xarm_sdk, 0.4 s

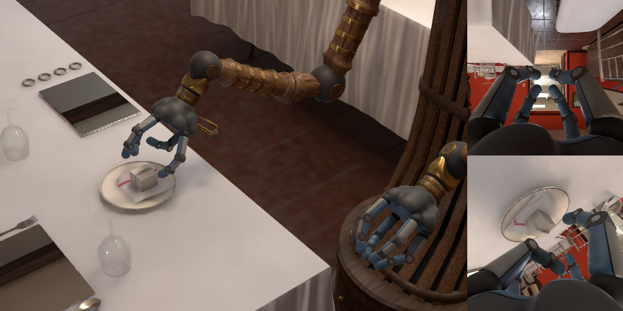R 830 -312 837, 69 5 -73, 73 5 69, 30, tips 0 35 121, 60 0 179, 0 84 179, -59 0 179. L 653 312 884, 87 1 -50, -36 70 -61, 30, tips 0 25 179, 25 0 178, 0 -25 179, -25 0 178. Camera 1600 1093 2076, -47 -64 -61, -80 60 -1
right.set_servo_cartesian([830.2, -312.2, 837.4, 136.6, -0.1, 93.8])
right.set_gripper_position(131)
right.move_thumb(0.0, 34.8, 121.4)
right.move_index(59.8, 0.3, 179.2)
right.move_middle(0.0, 84.5, 179.2)
right.move_ring(-59.4, 0.1, 178.7)
left.set_servo_cartesian([653.0, 312.3, 883.6, -129.4, 37.7, -116.1])
left.set_gripper_position(131)
left.move_thumb(0.0, 24.6, 178.7)
left.move_index(25.1, 0.1, 178.3)
left.move_middle(-0.2, -25.0, 178.7)
left.move_ring(-25.1, -0.1, 178.4)

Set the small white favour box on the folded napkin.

right.set_servo_cartesian([788.5, -311.6, 893.9, 136.2, -0.1, 93.8])
right.set_gripper_position(133)
right.move_thumb(0.0, 34.8, 122.4)
right.move_index(59.9, 0.3, 179.2)
right.move_middle(0.0, 84.1, 178.7)
right.move_ring(-59.5, 0.1, 178.6)
left.set_servo_cartesian([652.9, 312.1, 883.7, -129.3, 37.7, -116.1])
left.set_gripper_position(132)
left.move_thumb(0.0, 25.2, 178.7)
left.move_index(25.3, 0.0, 178.2)
left.move_middle(-0.2, -25.3, 178.5)
left.move_ring(-24.8, -0.1, 178.3)
